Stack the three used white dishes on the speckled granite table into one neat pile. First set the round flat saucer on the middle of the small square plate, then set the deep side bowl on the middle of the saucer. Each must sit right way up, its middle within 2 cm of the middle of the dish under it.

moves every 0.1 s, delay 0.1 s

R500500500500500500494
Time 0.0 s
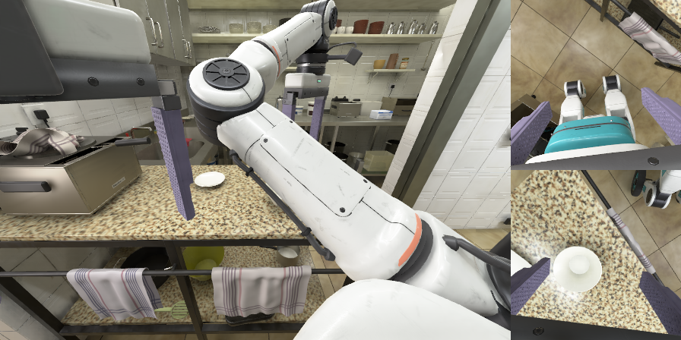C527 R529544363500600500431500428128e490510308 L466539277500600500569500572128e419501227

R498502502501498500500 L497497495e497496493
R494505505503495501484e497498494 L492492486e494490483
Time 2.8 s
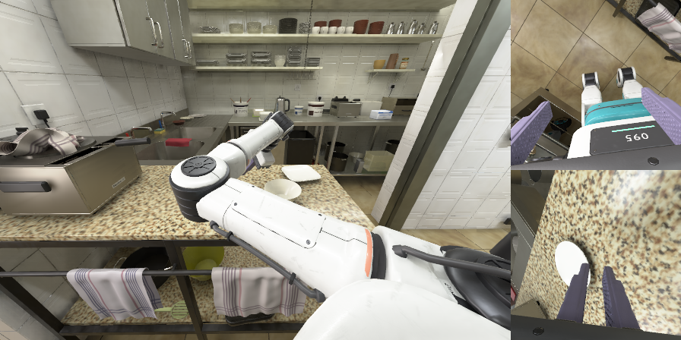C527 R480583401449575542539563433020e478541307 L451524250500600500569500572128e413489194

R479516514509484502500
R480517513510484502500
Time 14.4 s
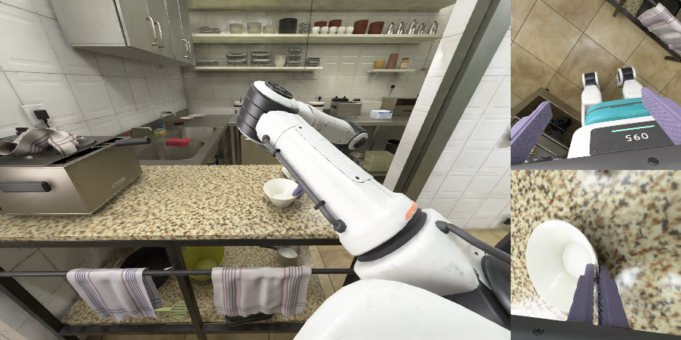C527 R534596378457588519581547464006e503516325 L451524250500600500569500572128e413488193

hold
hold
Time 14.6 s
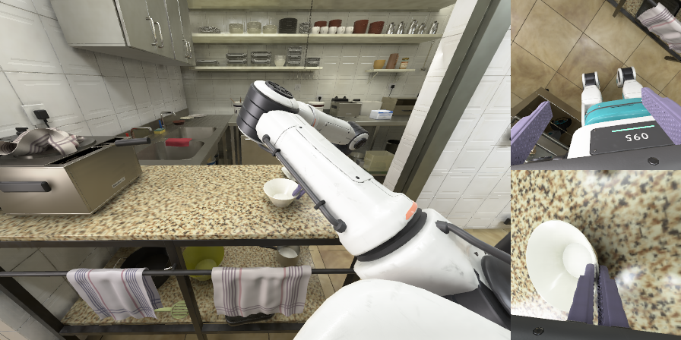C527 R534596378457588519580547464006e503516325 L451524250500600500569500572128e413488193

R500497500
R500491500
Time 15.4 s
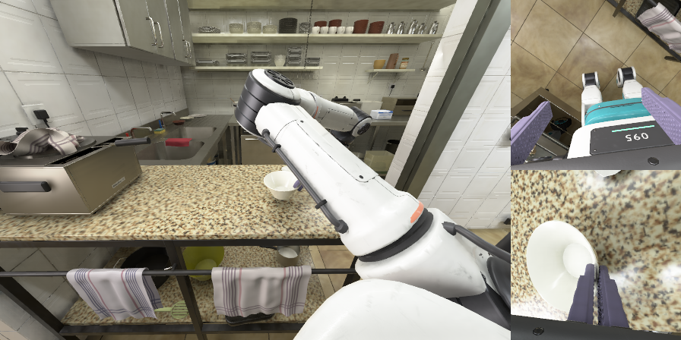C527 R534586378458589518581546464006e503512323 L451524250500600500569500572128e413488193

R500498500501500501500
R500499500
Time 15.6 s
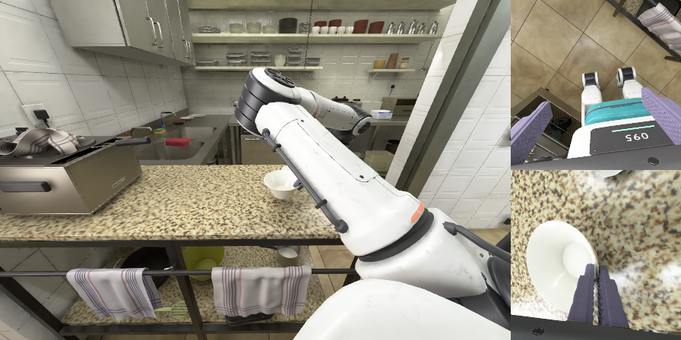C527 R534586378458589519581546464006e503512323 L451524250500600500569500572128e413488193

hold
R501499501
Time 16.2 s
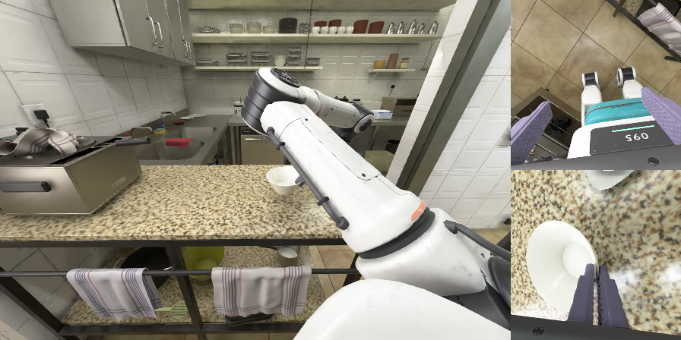C527 R537584383458588521579547460006e505512324 L451524250500600500569500572128e413488193

R523490540501513501500
R525490543501514500500
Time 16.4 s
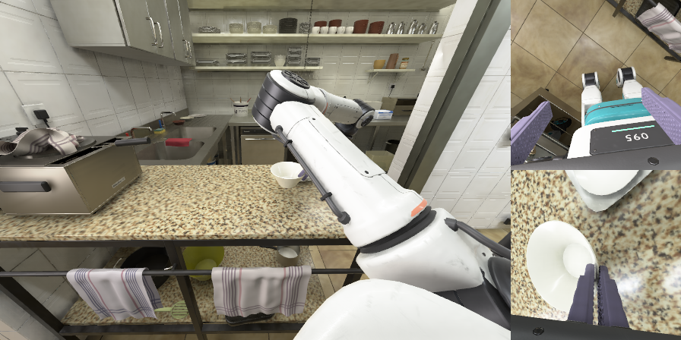C527 R541582391459588524575547453006e509512327 L451524250500600500569500572128e413488193

R526492545501514500500
R527494545501514501500
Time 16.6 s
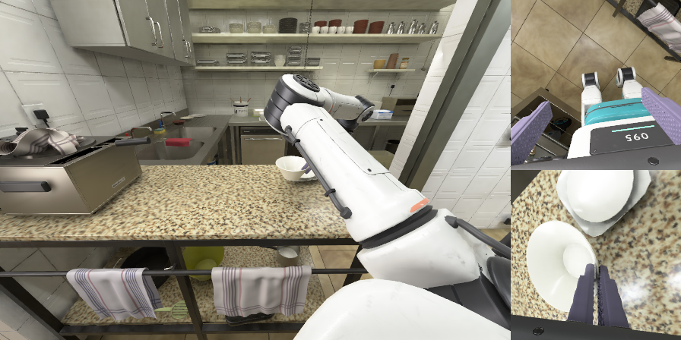C527 R547580401463588528570547446006e515513331 L451524250500600500569500572128e413488193

R527499545502514501500
R525504543502514501500
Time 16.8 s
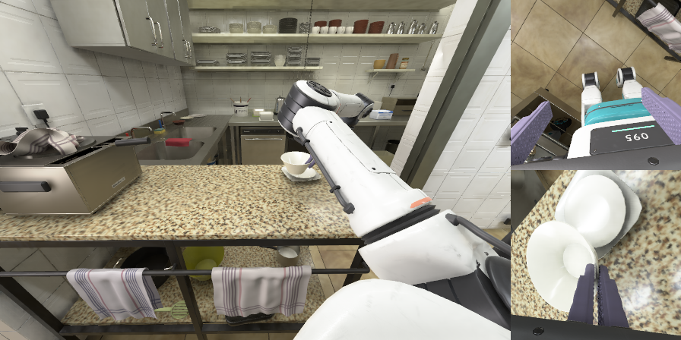C527 R552579411465588532563547439006e521516335 L451524250500600500569500572128e413488193

R519512534502512501500
R514519524502510500500
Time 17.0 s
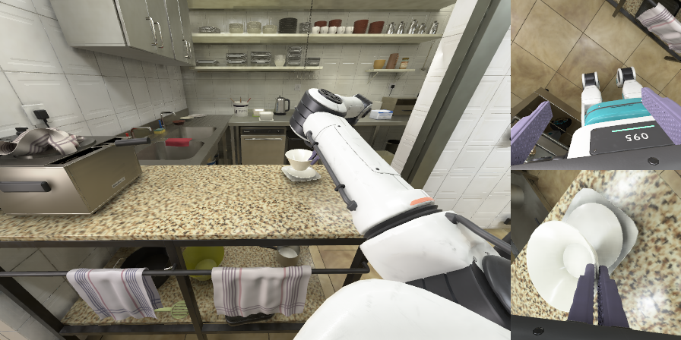C527 R557581420468588536557548433006e528519338 L451524250500600500569500572128e413488193

R507521512502506500500
R502519503
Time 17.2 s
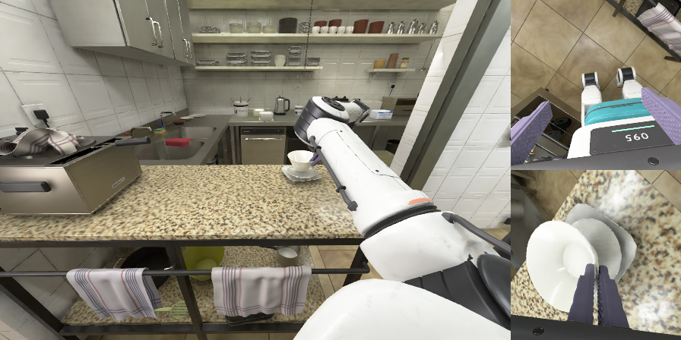C527 R560586424471588538552548430006e531522340 L451524250500600500569500572128e413488193

R500513500
R500509500500500500530
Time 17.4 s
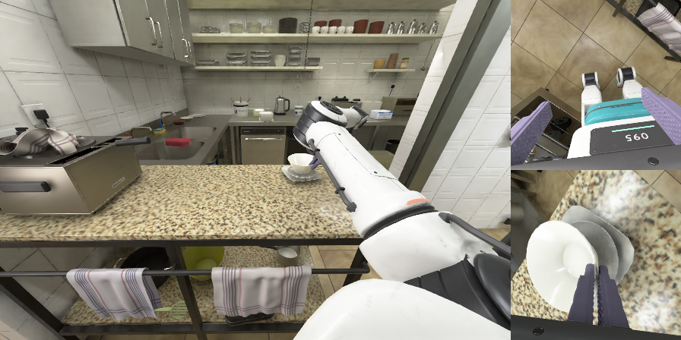C527 R560590424471587539552549430006e531524341 L451524250500600500569500572128e413488193

R500505500
R500502500500500500500
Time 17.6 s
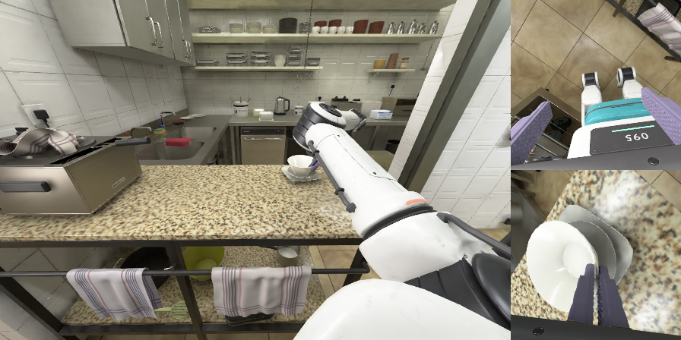C527 R560591425471587539552549429006e531525341 L451524250500600500569500572128e413488193

hold
R500501500
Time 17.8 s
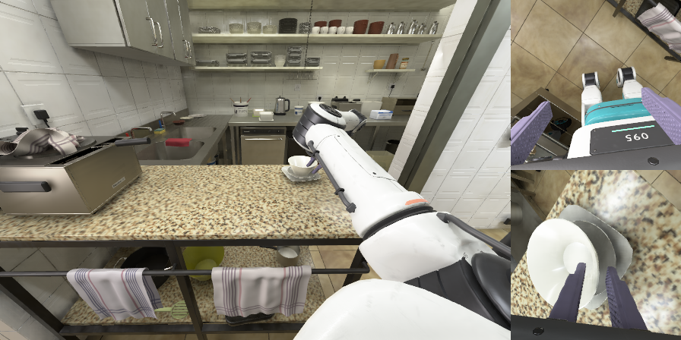C527 R560592425471587539552549430036e531526341 L451524250500600500569500572128e413488193

hold
hold
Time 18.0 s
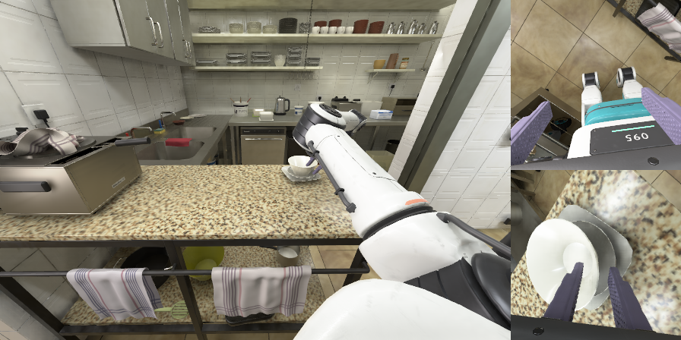C527 R560592425471587539552549429036e531526341 L451524250500600500569500572128e413488193

hold
hold
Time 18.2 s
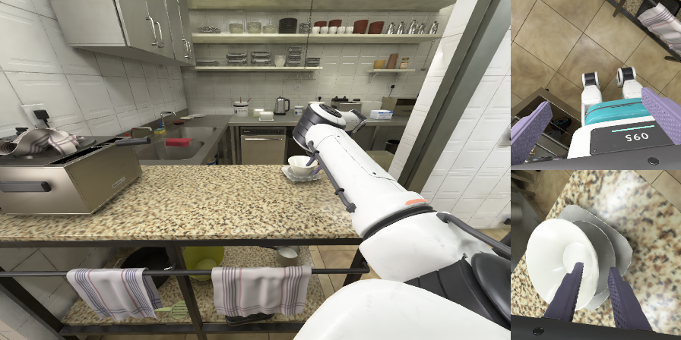C527 R560592425471587539552549430036e531526341 L451524250500600500569500572128e413488193

R502494497
R504486493
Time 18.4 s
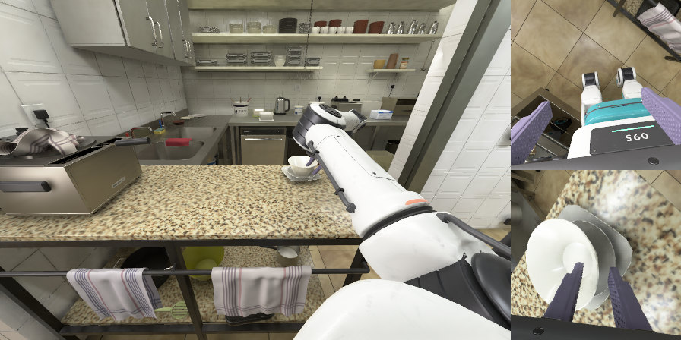C527 R560592424471587539552548429036e531526341 L451524250500600500569500572128e413488193

R507476489
R510468486500500500522
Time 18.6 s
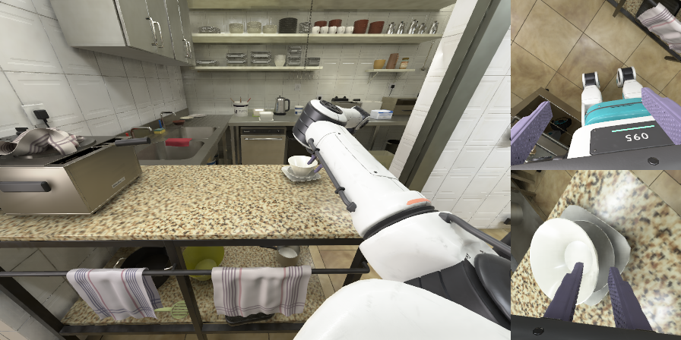C527 R561588423471587539552549430036e531524341 L451524250500600500569500572128e413488193

R512458485
R511453485500500500540
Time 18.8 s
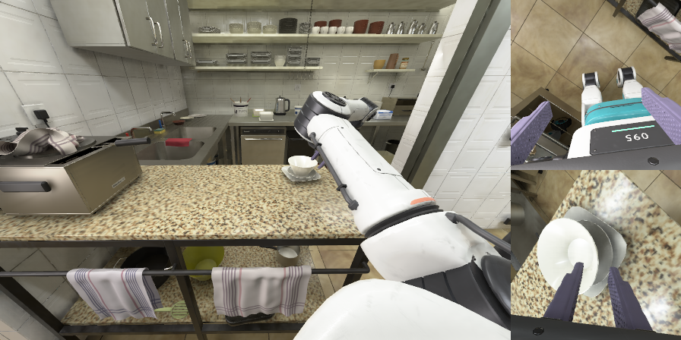C527 R564580419471587539552549430036e531520339 L451524250500600500569500572128e413488193

R508459487499500500540
R505471491499500500539
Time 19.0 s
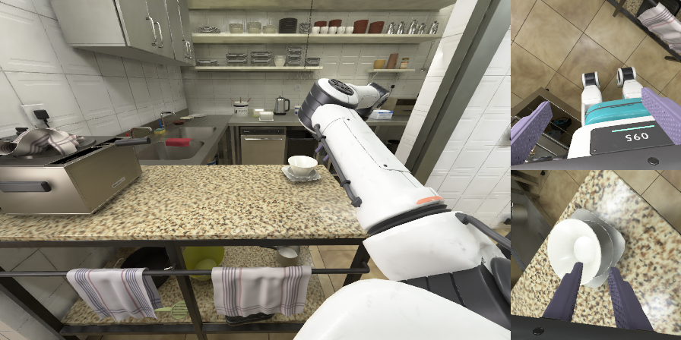C527 R566570416471587540552549430049e532515337 L451524250500600500569500572128e413488194

R503485497
hold
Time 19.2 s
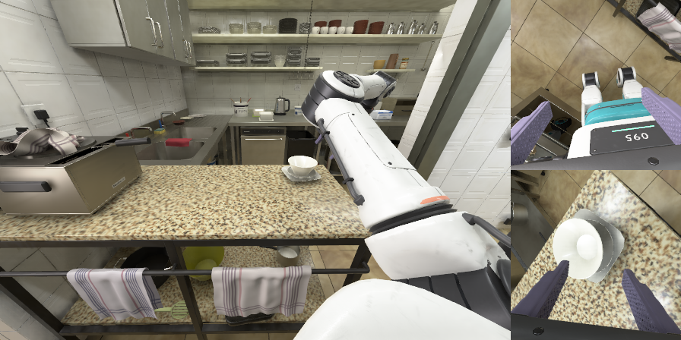C527 R567564415472588539552548429076e533512336 L451524250500600500569500572128e413488194

hold
R500501500
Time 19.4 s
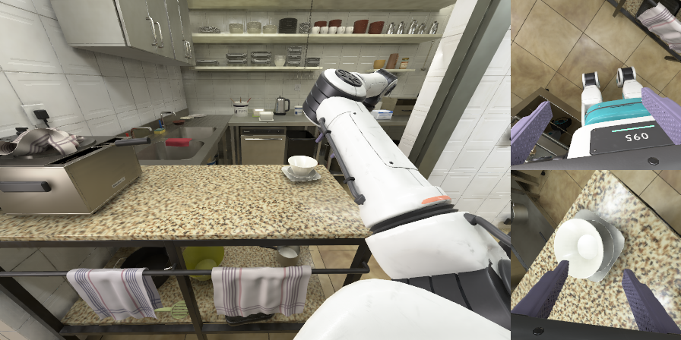C527 R567564415471588539552548429076e533511336 L451524250500600500569500572128e413488193

hold
R500500500
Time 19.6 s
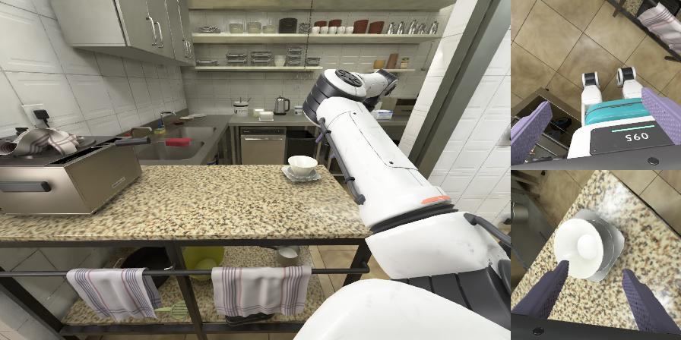C527 R567564415471588539552548429076e533511336 L451524250500600500569500572128e413488193

hold
hold
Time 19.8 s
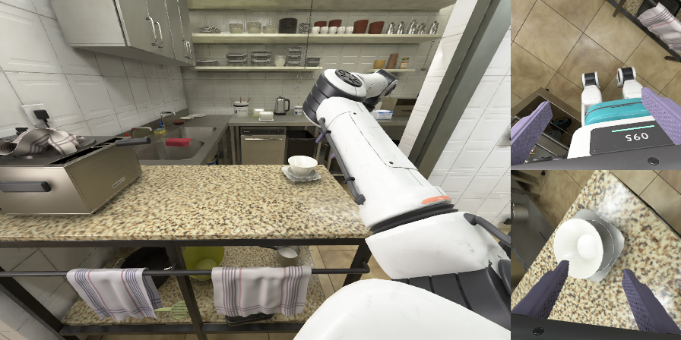C527 R567564415471588539552548429076e533511336 L451524250500600500569500572128e413488193

hold
hold
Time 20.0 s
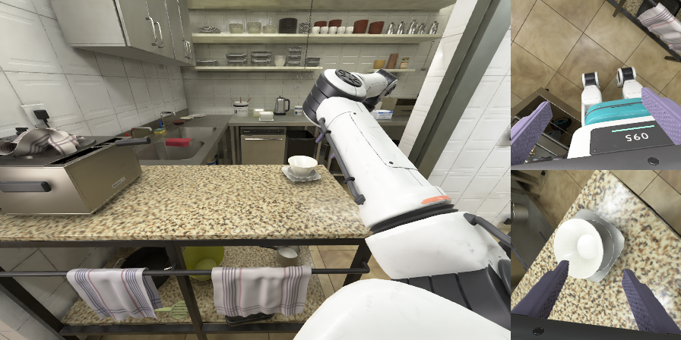C527 R567564415471588539552548429076e533511336 L451524250500600500569500572128e413488193

hold
hold
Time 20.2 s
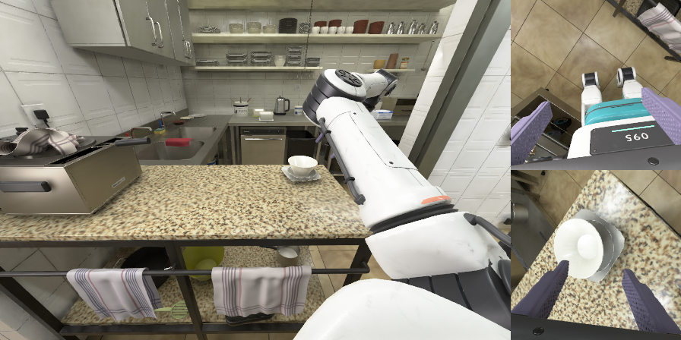C527 R567564415471588539552548429076e533511336 L451524250500600500569500572128e413488193

hold
hold
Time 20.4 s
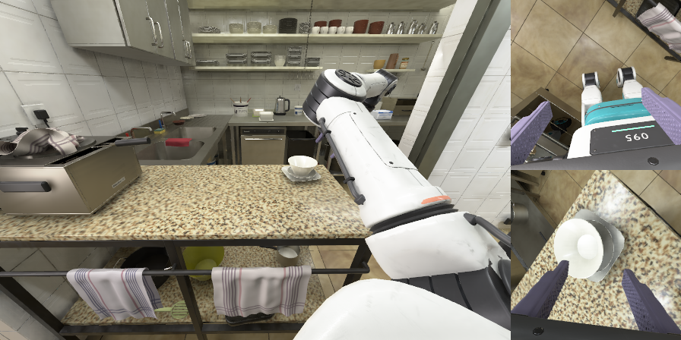C527 R567564415471588539552548429076e533511336 L451524250500600500569500572128e413488193

hold
hold
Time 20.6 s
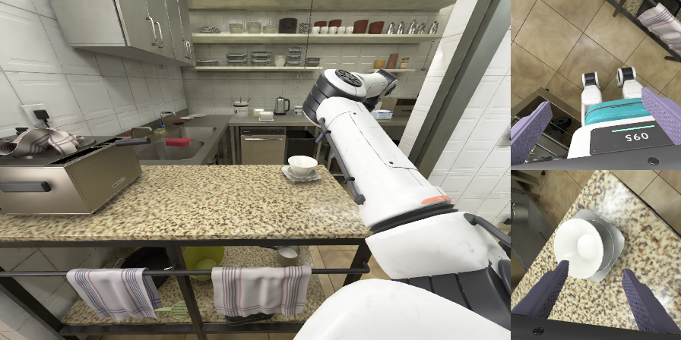C527 R567564415471588539552548429076e533511336 L451524250500600500569500572128e413488193

hold
hold
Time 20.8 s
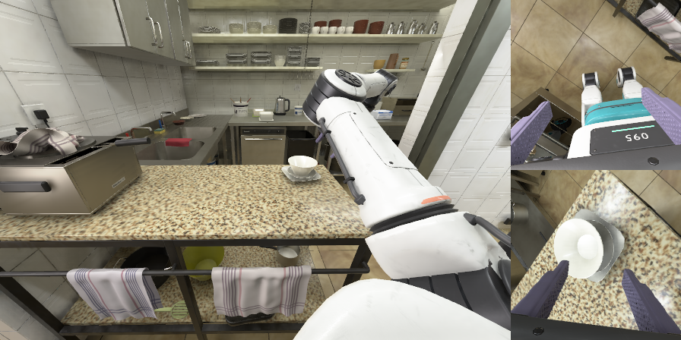C527 R567564415471588539552548429076e533511336 L451524250500600500569500572128e413488193

hold
hold
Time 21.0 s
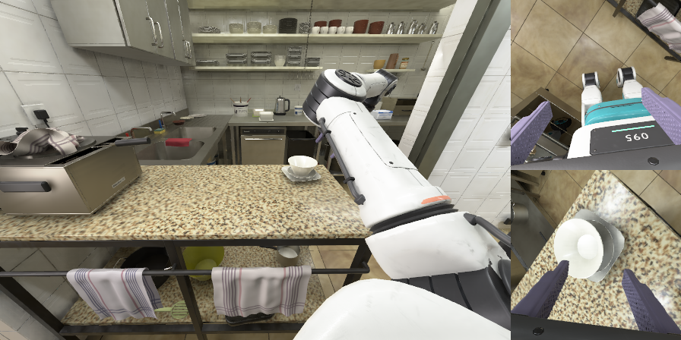C527 R567564415471588539552548429076e533511336 L451524250500600500569500572128e413488193

done
